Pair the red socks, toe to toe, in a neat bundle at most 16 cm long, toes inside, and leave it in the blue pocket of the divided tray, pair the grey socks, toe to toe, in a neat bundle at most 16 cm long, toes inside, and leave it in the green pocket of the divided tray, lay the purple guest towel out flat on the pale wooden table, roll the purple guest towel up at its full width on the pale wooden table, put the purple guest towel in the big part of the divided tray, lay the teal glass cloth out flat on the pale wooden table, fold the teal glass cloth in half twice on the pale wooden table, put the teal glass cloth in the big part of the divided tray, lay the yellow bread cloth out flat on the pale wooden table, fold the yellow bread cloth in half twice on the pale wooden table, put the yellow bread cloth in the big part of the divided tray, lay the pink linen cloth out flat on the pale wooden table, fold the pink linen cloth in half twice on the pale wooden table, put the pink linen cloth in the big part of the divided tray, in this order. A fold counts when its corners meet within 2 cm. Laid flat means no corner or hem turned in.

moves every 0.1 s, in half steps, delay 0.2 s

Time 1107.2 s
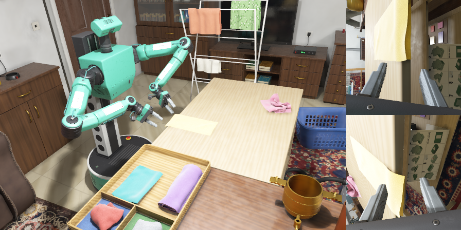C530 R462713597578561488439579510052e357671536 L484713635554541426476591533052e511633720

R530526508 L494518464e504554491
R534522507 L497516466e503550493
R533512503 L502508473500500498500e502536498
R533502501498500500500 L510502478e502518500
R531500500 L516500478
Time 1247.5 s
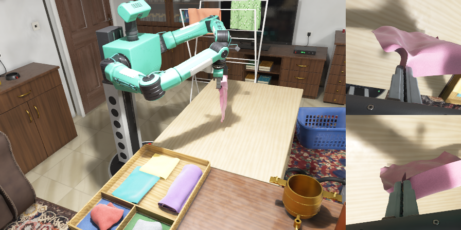C530 R547651575506597522526477594002e462619523 L558652615491595469474468409002e560601725

R507524466504524499500 L537522453502524498500e509522437
R507526466502524500500 L536522456502522500500
R505520474502518500500 L527518464502518500500
R501514485502512498500 L517518474502512498500
R501506494500508498500 L507510486500506498500
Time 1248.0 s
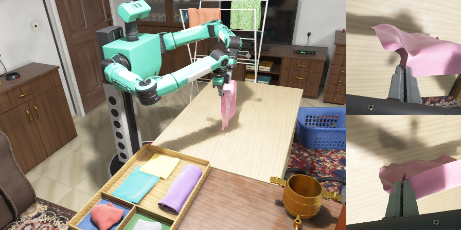C530 R549657566511597523544475586002e458623520 L567658604486595473457469415002e562606711

hold
R498498502
hold
hold
hold
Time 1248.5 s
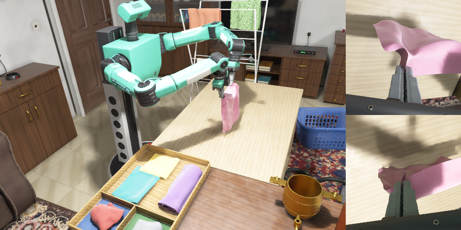C530 R549658565512597522546475585002e457624519 L568660602485595473454470416002e562607708

hold
R498498502
hold
R498498502
hold
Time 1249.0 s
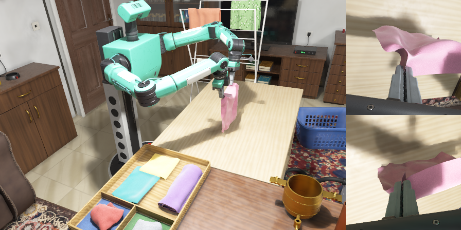C530 R549658565512597522546475585002e457624519 L568660602486595473454470416002e562607708

hold
hold
hold
hold
hold
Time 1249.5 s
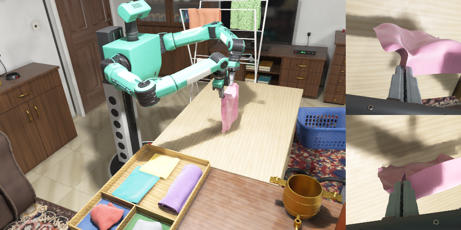C530 R549658565512597522546475585002e457624519 L568660602486595473454470416002e562607708

hold
hold
hold
hold
hold
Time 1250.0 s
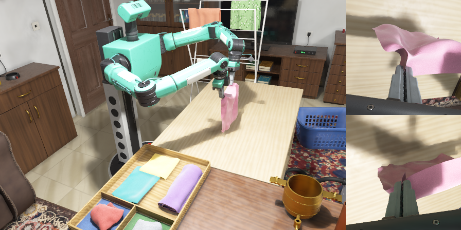C530 R549658565512597522546475585002e457624519 L568660602486595473454470416002e562607708

hold
R495504503 L497500503500502498500
R489510506502500498500 L493504506497502497500
R482516510501500496500 L486508509497500497500
R478516513499500494500 L480510510497500495500
R475514516499500494500 L476510511497502495500
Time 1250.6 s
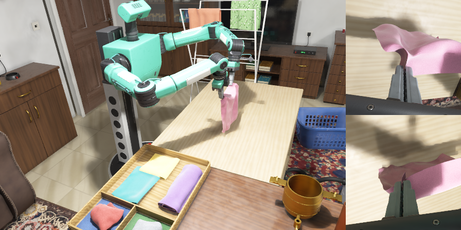C530 R548660566513596523546474585002e455625518 L568660602487595472453470417002e562607710

R473512516499500494500 L474508514497502495500
R469510519499500494500 L469506517497500495500e498496521
R465508520499500494500 L465506520497500495500e498494521
R460504523497500495500 L464504522497500495500e499496523
R458504523497500495500 L462504522497500495500e499498523
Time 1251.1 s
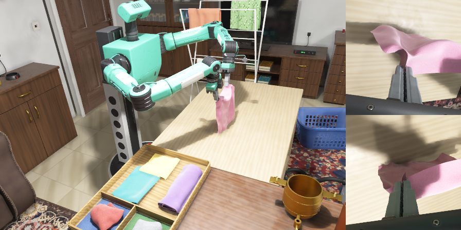C530 R541664570518596521545472585002e449628515 L561663606491595470452470418002e562606716

R458508525497500495500 L460506523497500495500e499498523
R460510523497500495500 L458508525497500495500e497500523
R458512525497500495500 L456512524497502495500e498502521
R454516526497500495500 L454516526497502495500e498504519
R454518526499500494500 L454518524497500495500
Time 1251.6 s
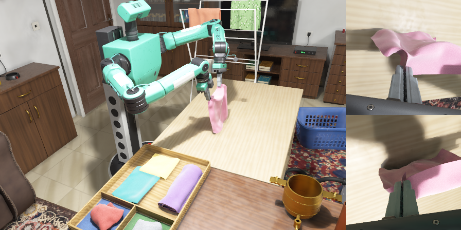C530 R531666576523595518543473586002e443629512 L551665611496594467450470419002e561605722

R454524524499500496500 L456522526497500495500
R456528522497500497500 L458528523497500495500
R458532521497500495500 L458534523497500495500
R461536517497500495500 L460538523
R463538516497500497500 L463538520499500496500
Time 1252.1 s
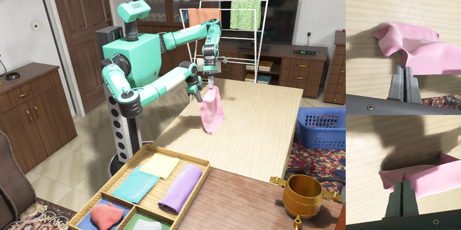C530 R520672582528595516542473587002e437632509 L540672618501593464449470420002e561607727

R467538517497500497500 L467540517499500496500e504512499
R469542519 L467544517497502497500e502516498
R471544518499500496500e489520498 L469544517497502497500
R472546520499500496500 L472546514499500496500
R473542518 L474544514
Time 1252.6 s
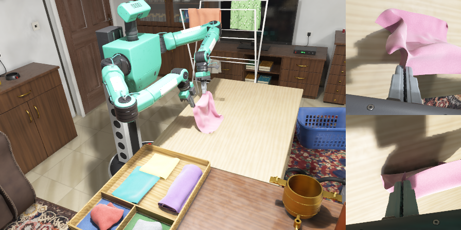C530 R511683587531594514541473587002e433638508 L532683622504593462447470421002e562612727

R473544518 L475546516
R473544516500500502500 L477544515
R474546512501500504500 L477546517500500502500
R478546511 L479546515501500504500e503526497
R480546510503500503500 L480546512501500504500
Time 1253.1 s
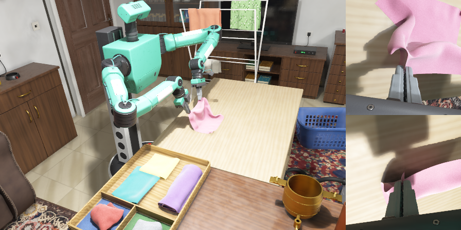C530 R505695591532594514541473587002e431644509 L525695626505593462447471420002e563619726

R482544510503500503500 L482542510503500503500
R483544508503500505500 L482542512503500505500
R485538505503500505500 L483536508504500507500
R487534505504500507500 L483534508504500507500
R491526504503502505500 L485528505503502505500
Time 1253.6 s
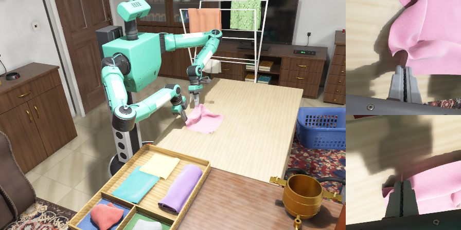C530 R500707593528595516542473587002e429650510 L521706629501593464449470420002e563626725

R493518506503502503500 L491518504503502503500
R495508505500500502500 L495510503
L498502502
hold
hold
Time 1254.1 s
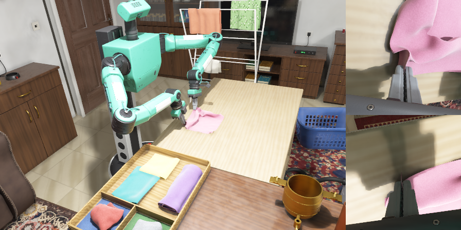C530 R499712594525595518543473586002e428652511 L519712630497594467449470419002e563629724

hold
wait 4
R498500500501500504500 L500502502502500502500
R498502500500500508500 L498506500507498505500
R498504500501500512500 L498508498511498506500
R498506502501502512500 L496506499513498505500
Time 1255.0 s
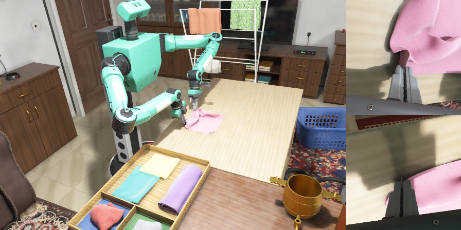C530 R498713594522596518543474586002e429652511 L519713630496595469450471418002e563629723

R498506502501502512500 L496506499513498505500
R498498500500500500500 L498498500500500500500
R498498500500500498500
hold
L498498502
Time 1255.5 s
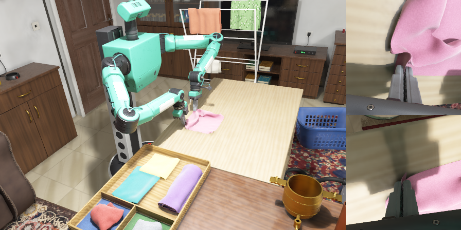C530 R499713594517597518545476586002e431652511 L519713629494596473452474416002e564629721

hold
R498498500
hold
R498498502501500504500
R500500502499500506500 L496500501502500502500
R503500505499500506500 L496502501507500503500
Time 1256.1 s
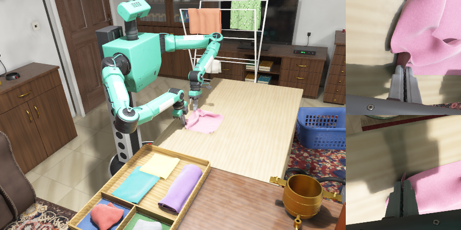C530 R498713594517597518546476586002e432652511 L519713629494596473452474417002e564629721

R504502509499500506500 L498504498509500504500
R504502509499500506500 L498504498509500504500
R502502510500500508500 L498506500509500504500
R502502510 L498506500
R502502510 L498506500
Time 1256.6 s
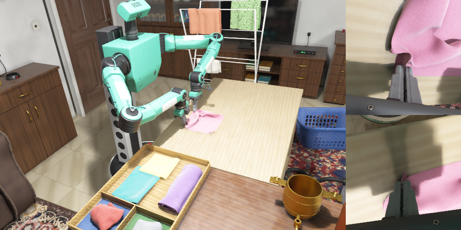C530 R500714595510598518547479586002e436652513 L518714629491597479452478415002e564629717

R502504508
R502504508 L498500500
L500500500
hold
hold
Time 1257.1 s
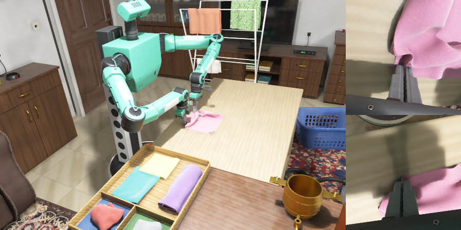C530 R500715597509598518547480586002e438653514 L518716629491598481453479415002e564629716

R495492495491500504500
R491488488483500508500
R488484484478500511500
R488484484480500510500
R494486491487500507500
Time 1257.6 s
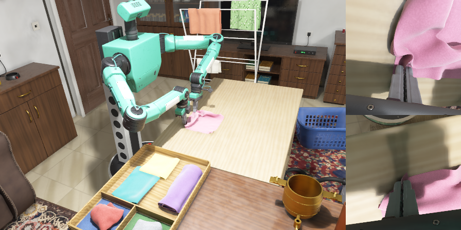C530 R500714596505599511548488587002e442651515 L518716629491598481453479415002e564629716

hold
R498498500498500500500
hold
hold
L498500500
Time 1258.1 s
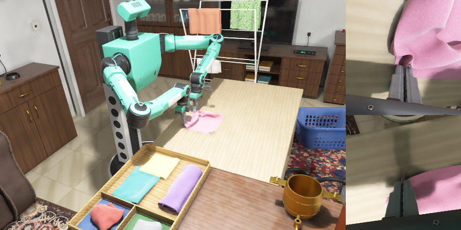C530 R498712594501600503548497588002e445649516 L518716629491598481453479415002e564629716

L498502500
L498504500
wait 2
L498502500500500500515
L496500499500500500508
L495500495502500500505
L492500491
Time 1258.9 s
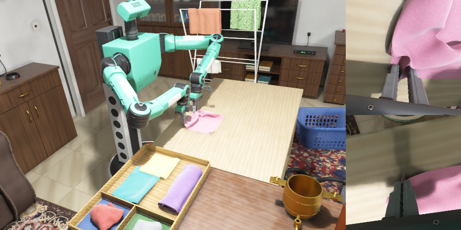C530 R498712594501600503548497588002e445649516 L518716629491598481453479415011e564629716

L494500493500500500509
L496498499
L499500504
L502500508
L503500512
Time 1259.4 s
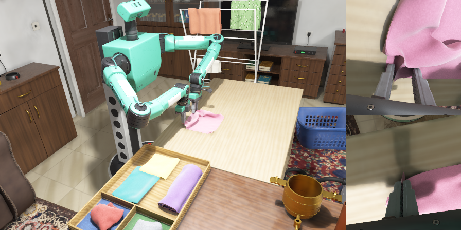C530 R498712594501600503548497588002e445649516 L517716627491598481453479414028e564629714

L503502516
L505502515
L505504515
L505504515
L505504515
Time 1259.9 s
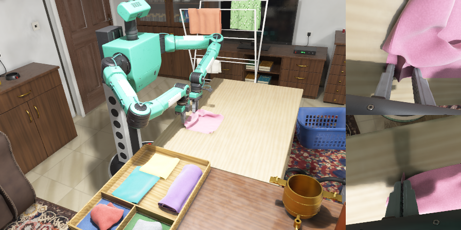C530 R498712594501600503548497588002e445649516 L519716630491598481453479415028e564629718

L505504515
L506504517
L506504517
L503504516
L503504516
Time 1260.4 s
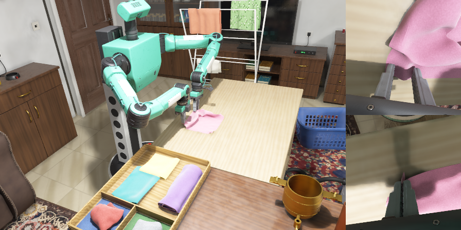C530 R498712594501600503548497588002e445649516 L520716634491598481453479415028e563629722

L505504515
L505504515
L503504512
hold
hold
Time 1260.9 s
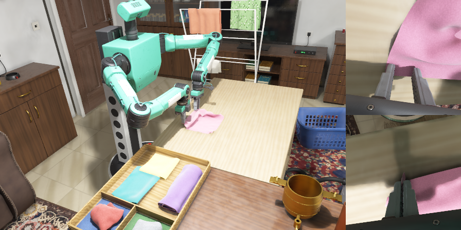C530 R499712594502600503548497588002e445649516 L521716637491598481452479415028e563629726

hold
R498498498495500503500 L501504504497500503500
R498498498489500506500 L501502506493500506500
R498498498482500510500 L502502508488500509500
R498498498476502511500 L502500508482500510500
R498498498474502514500 L502500508480500510500
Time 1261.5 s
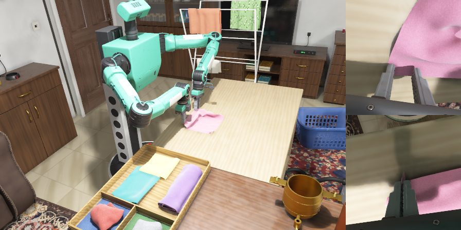C530 R498712594498600497548504588002e449649518 L522715637487596476453473416028e562630731

R496496501474500514500 L502498508480500512500
R496496501474500514500e554484533 L501498506480500512500
R498496500474500514500e555482535 L500498502480500512500
R498496502476500513500e555474537 L498498500482500510500
R501498504480500510500e553466536 L498498498484500510500
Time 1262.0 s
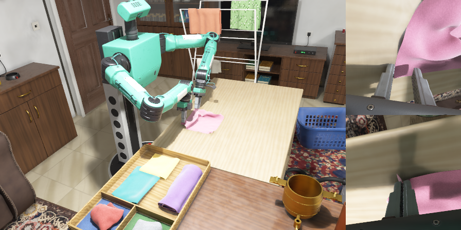C530 R498711594486596475546528584002e462646526 L522714638477588459457453423028e558633744

R503504505485500507500e544468532
R504512507493500504500e532478524
R504514507503500497500e511480506
R502510510515500493500e489490488
R502504508516500490500e479498480 L497502497498498500500
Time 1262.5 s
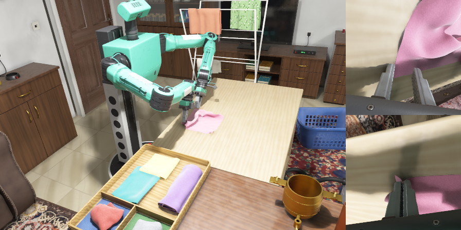C530 R499714596481592466544539581002e472639533 L522714638474584453459446426028e557634748

R499504506515500493500
R500502502
hold
hold
hold
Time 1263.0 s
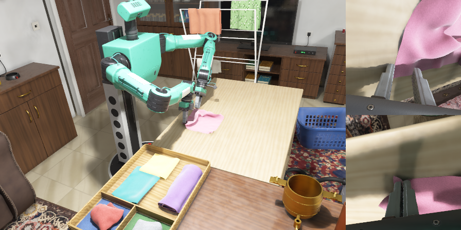C530 R500714597486596475546529584002e468639529 L522714638474584452460446426028e557634749

hold
hold
R498500498
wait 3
R498498498505500497500 L495498497502500500500
R498498498509500494500 L495492495505500497500
R500498498514500491500 L494486493509502494500
R498498500518500490500 L495484495511502494500
R498500500520500490500 L493488495513500493500
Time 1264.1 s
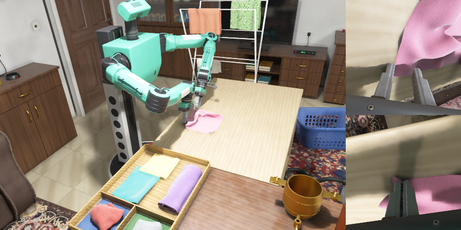C530 R500715597488597479547524585002e465639526 L522713638475586455459448425028e558633746

R498500500520500490500 L494494493514500491503
R500500500518500490500 L492500491516500490500e517482447
R498500500516500490500 L490502490516500490494e516486441
R498500500514500491500 L487504488518500490500
R498500500514500491500 L487506488518500490500
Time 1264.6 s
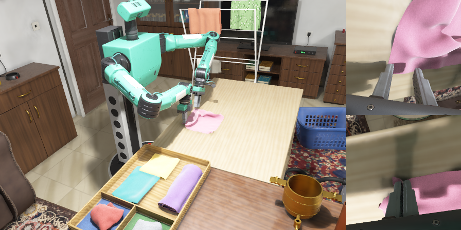C530 R500715597497600496548505588002e455642520 L521712636481592466455461419029e561629736

R498500500514500491500 L492506491518500490500
R498500500515500493500 L493506495516500490500
R498500500515500493500 L495508497511500494500
R498502502513500493500 L498510498505500497503
R498502502511500494500e478502490 L498510502
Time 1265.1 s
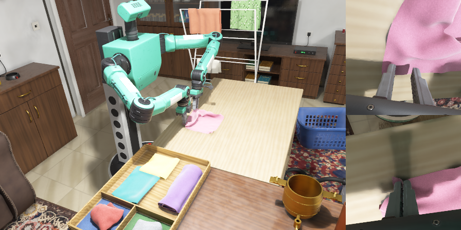C530 R500715597504600508548491587002e446644515 L519713634489598481452478415025e564628722

R500502502507500494500 L497508503500500500496
L498506502
R498500502502500500500
hold
hold
